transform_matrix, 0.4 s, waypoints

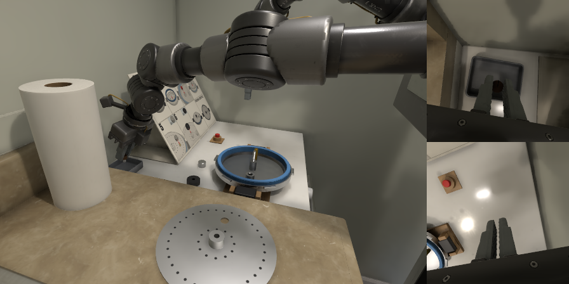R 579 -257 161, 0 0 -100, 0 -100 0, 6. L 809 188 63, 46 -2 -89, -4 -100 1, 16. Base. Camera 360 645 391, 33 -84 -43, -92 -38 4
right matrix: 1.000 0.000 0.000 0.579 0.000 -1.000 -0.002 -0.257 0.000 0.002 -1.000 0.161; gripper: 0.006
left matrix: 0.885 -0.039 0.464 0.809 -0.032 -0.999 -0.023 0.188 0.465 0.005 -0.885 0.063; gripper: 0.016
base: 0.000 0.000 0.000

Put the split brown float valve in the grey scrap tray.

right matrix: 1.000 0.000 0.000 0.579 0.000 -1.000 0.000 -0.257 0.000 0.000 -1.000 0.161; gripper: 0.008
left matrix: 0.880 -0.057 0.471 0.815 -0.050 -0.998 -0.027 0.187 0.472 0.000 -0.882 0.032; gripper: 0.000
base: 0.000 0.000 0.001
